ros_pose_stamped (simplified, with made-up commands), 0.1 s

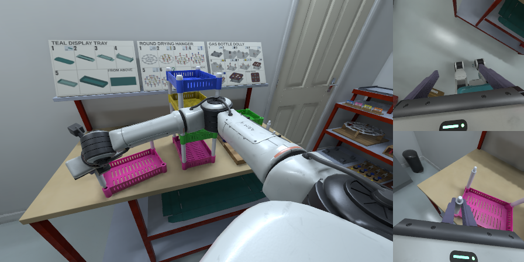R 655 -137 150, 71 0 -70, 0 -100 0, 18. L 281 117 232, 0 0 -100, 0 -100 0, 128. Base. Head -51 30. Camera 127 -70 529, 55 -67 -50, -77 -63 0
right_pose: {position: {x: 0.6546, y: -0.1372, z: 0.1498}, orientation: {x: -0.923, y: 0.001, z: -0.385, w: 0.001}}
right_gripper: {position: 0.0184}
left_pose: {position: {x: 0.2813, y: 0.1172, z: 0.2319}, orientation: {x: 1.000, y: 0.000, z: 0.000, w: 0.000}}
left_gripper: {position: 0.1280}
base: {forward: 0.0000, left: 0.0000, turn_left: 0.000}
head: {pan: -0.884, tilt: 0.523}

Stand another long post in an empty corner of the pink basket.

right_pose: {position: {x: 0.6552, y: -0.1379, z: 0.1468}, orientation: {x: -0.923, y: 0.001, z: -0.385, w: 0.000}}
right_gripper: {position: 0.0004}
base: {forward: 0.0002, left: 0.0000, turn_left: 0.000}
